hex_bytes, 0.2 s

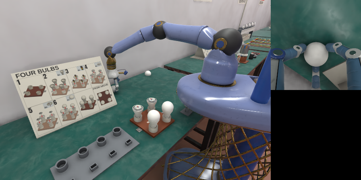R -158 471 908, 0 100 0, -46 0 -89, 48, tips 0 -31 146, 28 16 146, -28 16 146. Base. Camera 491, -1 47 88, 100 2 0

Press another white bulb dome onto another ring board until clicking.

96B84474F800800800C4C800800800800800800800800800800800800
